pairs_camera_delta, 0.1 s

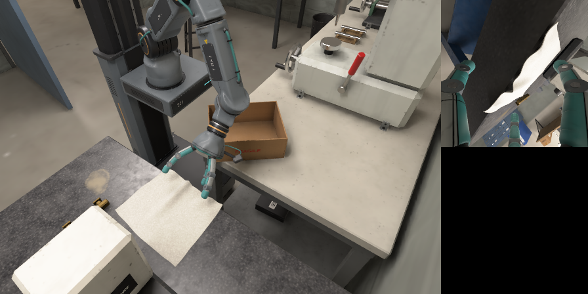R -81 97 804, -45 89 6, -38 -13 -91, 142, tips 0 -80 146, 70 40 147, -69 40 147. Camera 771, -3 -68 -73

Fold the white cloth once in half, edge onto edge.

position x=+1 y=+11 z=+10 rotation rx=-4.2 ry=-0.8 rz=+1.6 grip=-1 thumb thumb_x=+0 thumb_y=+0 thumb_z=+0 index index_x=+0 index_y=+0 index_z=+0 middle middle_x=+0 middle_y=+0 middle_z=+0
